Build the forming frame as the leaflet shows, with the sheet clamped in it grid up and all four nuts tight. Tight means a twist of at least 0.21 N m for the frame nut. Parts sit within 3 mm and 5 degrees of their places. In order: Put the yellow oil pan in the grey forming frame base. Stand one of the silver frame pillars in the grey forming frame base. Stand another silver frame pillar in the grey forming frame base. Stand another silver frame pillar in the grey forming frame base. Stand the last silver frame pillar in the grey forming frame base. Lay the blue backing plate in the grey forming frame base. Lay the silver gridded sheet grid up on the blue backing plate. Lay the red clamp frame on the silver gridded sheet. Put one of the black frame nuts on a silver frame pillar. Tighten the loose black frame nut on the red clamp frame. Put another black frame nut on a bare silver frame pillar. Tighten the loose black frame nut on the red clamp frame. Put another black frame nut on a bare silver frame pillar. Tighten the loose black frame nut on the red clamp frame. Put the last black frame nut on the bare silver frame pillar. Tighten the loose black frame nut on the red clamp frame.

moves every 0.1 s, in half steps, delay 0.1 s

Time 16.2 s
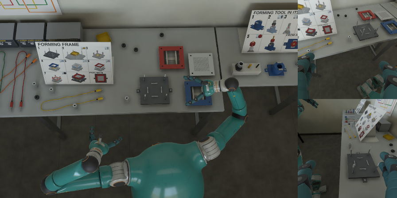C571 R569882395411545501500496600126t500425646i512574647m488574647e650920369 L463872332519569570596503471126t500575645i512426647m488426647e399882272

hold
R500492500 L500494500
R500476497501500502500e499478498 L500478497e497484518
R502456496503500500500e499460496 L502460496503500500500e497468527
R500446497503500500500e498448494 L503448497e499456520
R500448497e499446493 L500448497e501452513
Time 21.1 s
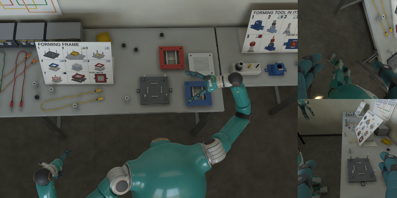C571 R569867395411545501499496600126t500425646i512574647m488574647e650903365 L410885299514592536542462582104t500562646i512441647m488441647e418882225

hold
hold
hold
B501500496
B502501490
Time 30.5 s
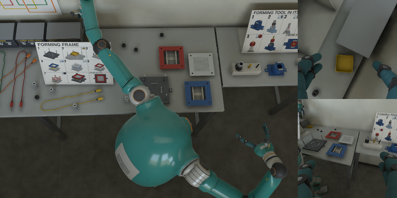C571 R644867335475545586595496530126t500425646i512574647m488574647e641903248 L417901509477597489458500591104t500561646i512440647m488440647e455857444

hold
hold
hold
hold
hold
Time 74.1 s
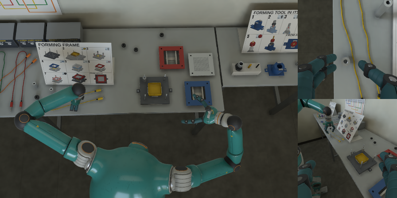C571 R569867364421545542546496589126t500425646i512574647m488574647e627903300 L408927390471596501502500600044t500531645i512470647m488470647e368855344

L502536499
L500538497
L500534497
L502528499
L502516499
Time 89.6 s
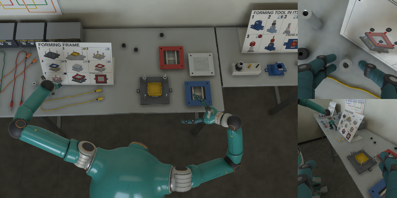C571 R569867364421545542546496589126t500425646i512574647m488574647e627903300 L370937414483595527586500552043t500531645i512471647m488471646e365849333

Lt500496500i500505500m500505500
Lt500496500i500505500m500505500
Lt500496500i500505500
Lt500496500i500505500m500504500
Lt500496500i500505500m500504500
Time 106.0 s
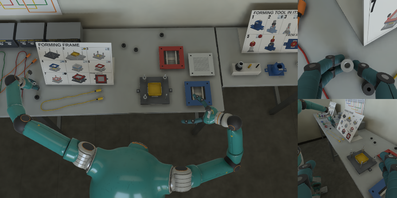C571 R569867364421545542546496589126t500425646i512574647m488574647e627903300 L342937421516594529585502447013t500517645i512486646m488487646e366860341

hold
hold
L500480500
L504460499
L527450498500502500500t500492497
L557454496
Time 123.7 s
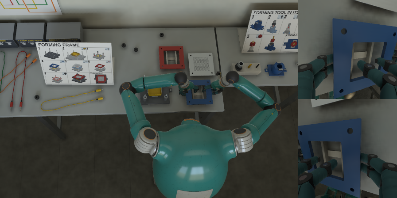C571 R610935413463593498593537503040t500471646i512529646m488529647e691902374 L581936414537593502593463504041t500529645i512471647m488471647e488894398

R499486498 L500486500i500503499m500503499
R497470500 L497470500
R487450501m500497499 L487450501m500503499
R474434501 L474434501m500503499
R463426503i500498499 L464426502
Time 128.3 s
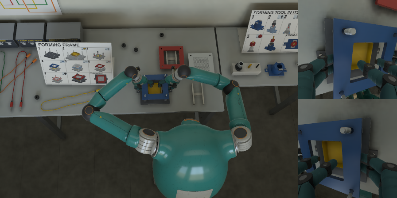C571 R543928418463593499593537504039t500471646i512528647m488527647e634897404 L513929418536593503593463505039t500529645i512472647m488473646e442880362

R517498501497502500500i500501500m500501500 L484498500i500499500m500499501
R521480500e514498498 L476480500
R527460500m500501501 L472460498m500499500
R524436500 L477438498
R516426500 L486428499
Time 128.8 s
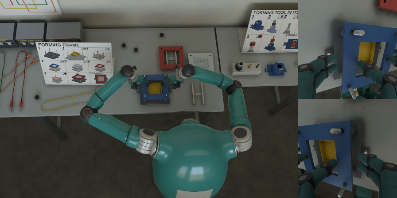C571 R548924419463593499593537503039t500471646i512527646m488527646e639896404 L507925418536593503593463504040t500529645i512472647m488472647e440877358

R506440500 L494440500
R503464503 L501462502
R514482509 L516482510
R533494519 L533494519
R556500534 L556500534498502501500
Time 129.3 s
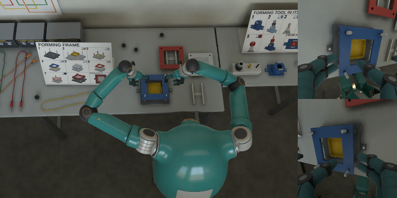C571 R552911419463593499593537503040t500471646i512528646m488528647e639888406 L507911419537593503593463504040t500529645i512472647m488472647e441872360

R572500543 L572500543
R580500547 L580500550500500500500
R582500548 L580500550
R580500550 L580498547
R579500548 L580500547
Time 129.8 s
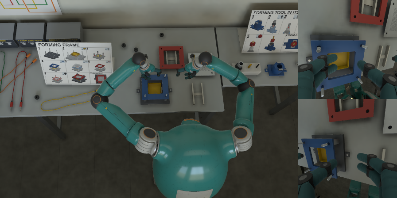C571 R571911431463593499593537503040t500471646i512528646m488528647e654888403 L526911430536593502593464504040t500529645i512472647m488472647e454879379

R580502547 L580502547
R580506547 L580506547
R579510548e534504484 L580510547
R578516547502500499500 L580514547
R578522547 L578520547
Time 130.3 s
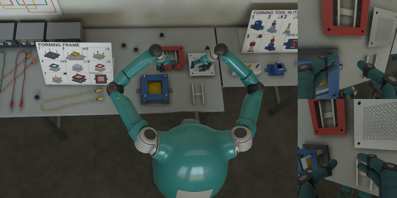C571 R593912444463593498593537503040t500471646i512528646m488528647e665887399 L548913444536593502593464504040t500529645i512472647m488472647e474880395

R578526547 L578528547
R575532546 L576532545502500499500
R573536545 L578534544
R572538543500502500500 L575538544
R568538542 L571538542500500500500
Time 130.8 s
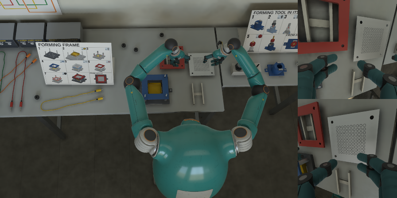C571 R614920456463593498593537503040t500471646i512528646m488528647e671888396 L569921457536593502593464504040t500529645i512472647m488472647e497881403

R554540532 L554540532
R537540521 L537542521
R518534511 L518536511
R504524505 L504524505
L498512501
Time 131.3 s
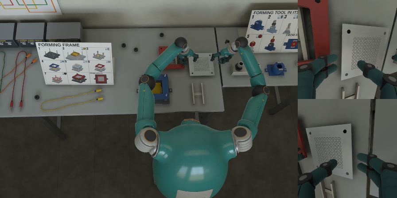C571 R627931464463593498593537503040t500471646i512528646m488528647e672890395 L581931464536593501593464503040t500529645i512472647m488472647e515883405

R499504498
hold
hold
R492514499 L504514499502498499500
R485526497502500499500 L509526498
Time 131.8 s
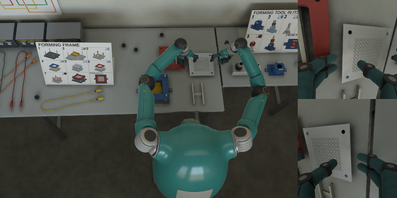C571 R627932464463593499593537503040t500471646i512528646m488528647e672890395 L581933464536593502593464503040t500529645i512472647m488472647e515884405

R479530497 L516530497500498500500
R479524500 L520524499
R482522500 L518522500
R484516500 L515518503
hold
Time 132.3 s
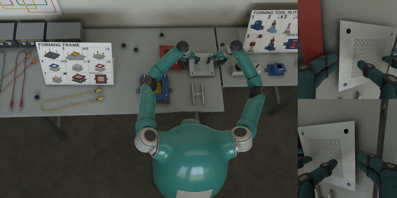C571 R622939463464593499593536503040t500471646i512528646m488528647e670894395 L585939464536593503593464504039t500529645i512472646m488472647e518887404

R497502500
hold
hold
R497500500 L501504502m500499500
R494500500498500501500 L503504500
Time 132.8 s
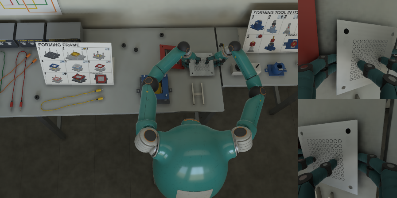C571 R620940463464593499593536503040t500471646i512528646m488528647e669895395 L587940464536593503593464504039t500529645i512473646m488473647e519887404

R494500500 L506502500
R494498500 L506500500i500498500m500498500
R494496500 L504500499
R497494500 L502498499
R498490501 L502490499
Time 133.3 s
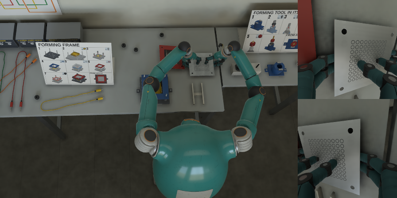C571 R619940463463593499593537503040t500471646i512528646m488528647e669895395 L588940464536593503593464504040t500529645i512472646m488472647e521887404

R500484500 L500484500i500498501
R500480500 L500480500
R500478500 L500480500i500500501
L500484500i500501499m500501500
Li500502499
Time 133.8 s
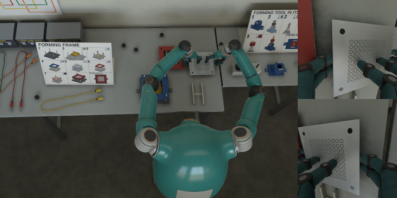C571 R619936463463593499593537503040t500471646i512528646m488528647e669893396 L588937464536593503593464504041t500529645i512470647m488471647e520885404

R500500500
Lm500501500
R500496500 L500498500
R499486498 L500486500m500501500
R497472497m500500499 L497472497
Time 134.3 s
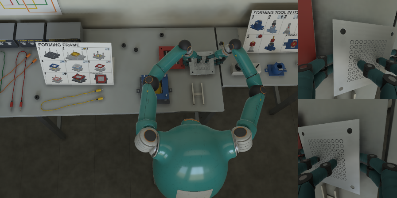C571 R619935463463593499593537503040t500471646i512528646m488528647e669892396 L588935464536593503593463504040t500529645i512472646m488471647e520885404

R481458487 L481456487
R463448476 L463448476m500501500
R450442467 L448444468
R444444463e490492506 L443446465
R440450462 L440450462
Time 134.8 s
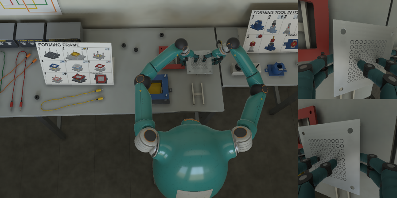C571 R610922458463593499593537503040t500471646i512528646m488528646e669888397 L579922458537593503593463505040t500529645i512472646m488472647e508881405

R438456459 L438456459500502500500
R434464457 L434464457
R432472456 L429472455
R428482454 L428482454498500501500
R427490452 L428492454
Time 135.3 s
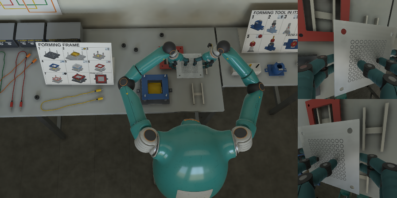C571 R592911446463593499593537503040t500471646i512528646m488528646e665887399 L562912447537593504593463504040t500529645i512472646m488472647e487879401

R427496452 L428498454
R428500454m500499501 L427500452
R427500452 L427500452
R427498452 L427500452
R427500452 L428500454500502500500
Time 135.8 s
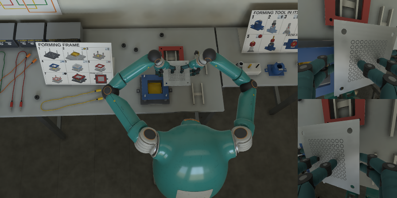C571 R572911433463593499593537503040t500471646i512528646m488528647e655887403 L542911433537593503593463504040t500529645i512472646m488472647e466879390

R427500452 L428500454
R428500454500502500500 L430500452
R432502456e446506507 L432502456
R449512465m500500499 L449514465
R466522479 L468524478
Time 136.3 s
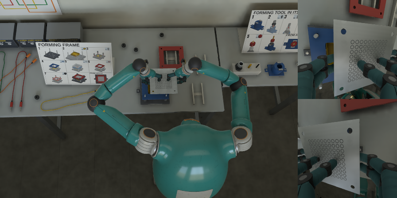C571 R553911421463593500593537502040t500471646i512528646m488528647e641888406 L523912420537593504593463504040t500529645i512472646m488472647e448877373

R484524490 L486524491
R495520497 L496518498
R501512502 L500510500
Rm500499500 L501504502
hold
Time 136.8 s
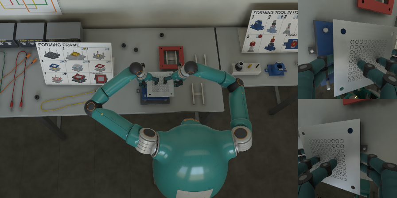C571 R550916419463593500593537502040t500471646i512528646m488529646e638891405 L520917418537593503593463503040t500529645i512472646m488472647e445877367

hold
R489500499498500501500 L490500501498500501500
R479502500 L479502500
R470504499498500501500 L472502498500500503500
R469506498 L472504498
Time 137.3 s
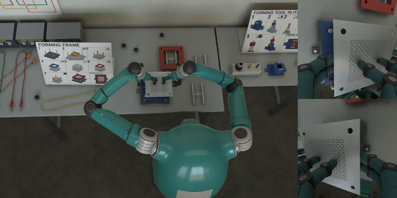C571 R547916419462593499593538501040t500471646i512528646m488528646e637891405 L517917418536593502593464504040t500529645i512472646m488472647e444877366

R479508500498500501500 L480506499498500501500
R489510499 L490510501
R497512500 L497512500
R500512500 L500512500
R500512500 L500512500
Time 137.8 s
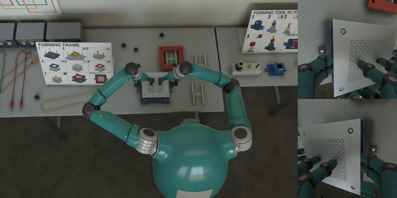C571 R543919418462592498592538501040t500471646i512528646m488528646e633892405 L513920418535594502594465504040t500529645i512472646m488472647e443877363

R500514500m500499501 L500514500
hold
hold
Rm500499500
Rm500500499
hold
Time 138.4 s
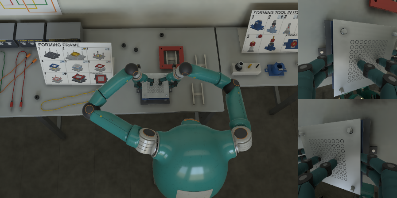C571 R543921418462592498592538501040t500471646i512528646m488528647e633893405 L513922418535594502594465504040t500529645i512472646m488472647e443878363

R506502500502498499500 L494504500502500499500
R508502501503498497500 L490506498502498496500
R507502499 L490506498
R504502499502500499500 L493506498m500499500
R504504502 L494506500
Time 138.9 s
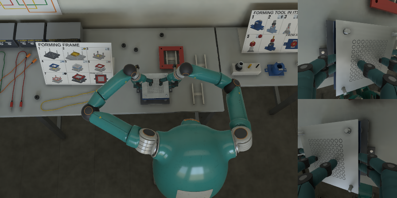C571 R544921418463593499593537503040t500471646i512528646m488528647e634893405 L512922418537593503593463504038t500529645i512473646m488474646e441877361

R504506502 L494506500i500497501m500496501
R503506500 L496508501
R502506499 L496510501i500495502m500494502
R502506499 L496512501i500494502m500493502
R501506502 L496514501i500492502m500491502
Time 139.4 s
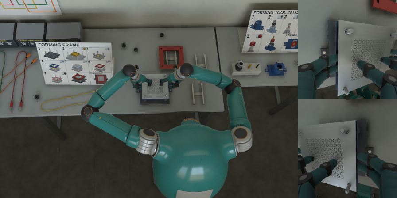C571 R545923418463593499593537503040t500471646i512528646m488528646e635894405 L511923418537593503593463504035t500529645i512476645m488477645e441877360

R503502503 L494514500i500491502m500490502
R505498503 L492510499i500489503m500488503
R515486503 L482498500i500488503m500487503
R524472500 L470484499i500486503m500486503
R521452500 L479456500i500500499m500500499
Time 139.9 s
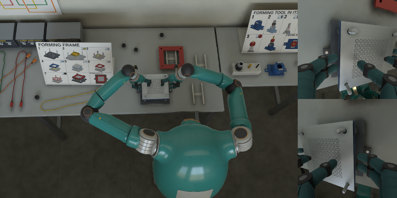C571 R547923419463593499593537503040t500471646i512528646m488528646e637894405 L508923418536593503593464504042t500529645i512470647m488470647e440877359

R513444499 L489444499i500504499m500505499
R506454500 L494452500i500506499m500506499
R503472503 L498472501
R509488516 L509488516
R516496534 L517496535
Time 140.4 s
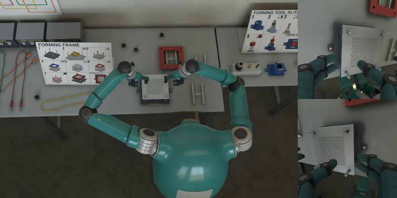C571 R550911419463593499593537503040t500471646i512528646m488528646e639888406 L505912418537593503593463504041t500529645i512471647m488471647e440872358

R529500557 L529500557
R537500576 L537500576
R542500585 L541500584
R542500585e508494501 L544500584
R542500582 L544500584
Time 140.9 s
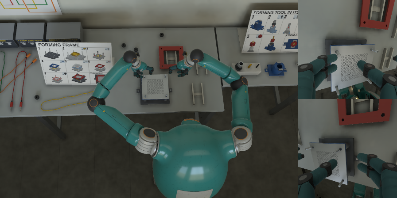C571 R559911435463593499593537503040t500471646i512528646m488528646e642885406 L513912434537593502593463504040t500529645i512472647m488472647e450878375

R542502582 L544500584
R541498584 L541498584
R541504584 L542502582
R540516579 L541516581502500499500
R536532575 L537532576
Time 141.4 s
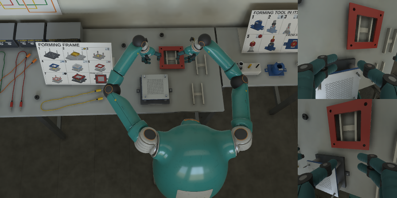C571 R570911458463593498593537503040t500471646i512528646m488528646e640880407 L524912457537593502593463505040t500529645i512472647m488472647e470878393

R529554564 L532554565
R525570550 L525568550
R516570534503502500500 L516572534
R510560521 L508562522
R505544509 L504544510
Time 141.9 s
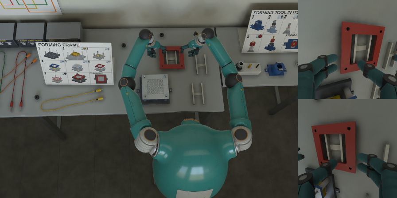C571 R578925473463593499593537503040t500471646i512528646m488528646e632880408 L532926473537593502593463504040t500529645i512472647m488472647e488881401

R500528503 L500528503
R498512501 L500514500
L500504500
hold
hold
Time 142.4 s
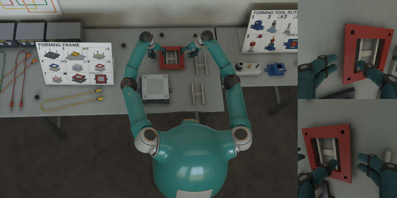C571 R579932475463593500593537503040t500471646i512528646m488528646e631883407 L532933474537593503593463504040t500529645i512472647m488472647e490884401

R492512497 L508510501
R480524496499498498500 L518520500498500501500
R476530497 L523526499
R479526500 L521524500
R483524499 L516524500
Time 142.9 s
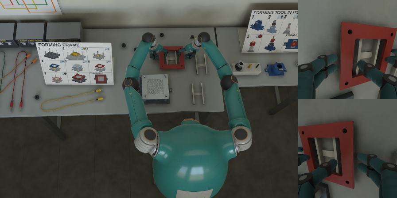C571 R575937474463593499593537503040t500471646i512528646m488528646e628884407 L536937474536593502593464504040t500529645i512472647m488472647e493885402

R486520499 L513520499
R493512501
L503504500
hold
hold
R497500500500502500500 L503498500
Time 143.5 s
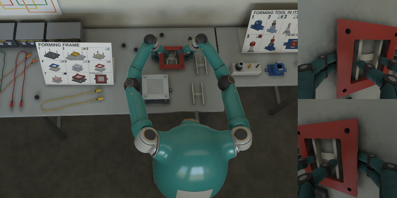C571 R572940474464593499593536503040t500471646i512528646m488528646e624885407 L538941474536593502593464504040t500529645i512472647m488472647e495887402

R494500500 L506498500
R493500498 L508500501
R492500499 L507500502
R494498500 L506498500
R497494500 L503494500
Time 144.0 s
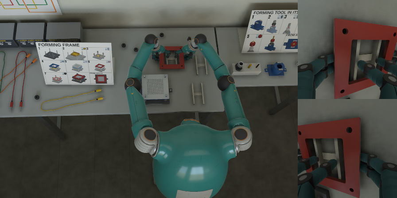C571 R571940474464593499593536502040t500471646i512528646m488528646e623885406 L540940474536593502593464504040t500529645i512472647m488472647e496887402

R498488501 L502488499
R498482501m500499500 L502482499
R499478498 L502478499m500502500
R499478498m500498500 L500478500
R500486500i500498500 L500486500
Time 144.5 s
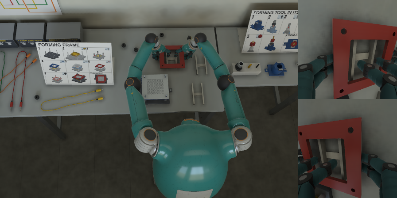C571 R571937474464593499593536502041t500471646i512529647m488529647e623884407 L540937474536593502593464504041t500529645i512471647m488471647e495886402

Li500502499
R499500498497500500500m500497500 Lm500503499
hold
R499498498500500500500i500498500
Rm500497499 Li500502500
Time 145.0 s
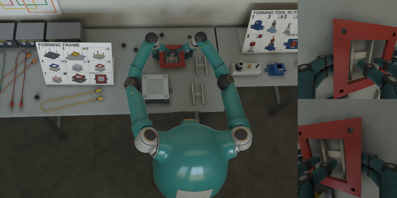C571 R571936474464593498593537502041t500471646i512529647m488529647e622882407 L540936474536593502593464504040t500529645i512471646m488472647e495885403

Ri500497499
hold
Ri500497499 Li500503500
R500496500 L502496499
R500482500 L502482499
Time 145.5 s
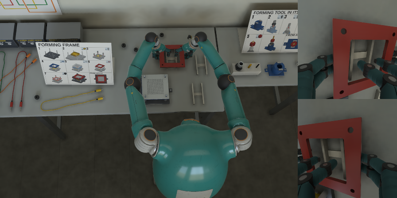C571 R571935474463593498593537502040t500471646i512528646m488528647e623883407 L540936474536593502593464504040t500529645i512472647m488472646e495885403

R497464497 L500464497
R492442488 L495442488
R489428478 L487428476
R484420466i500498500 L482420468501502502500m500502500
R478426456e523488502 L478426456
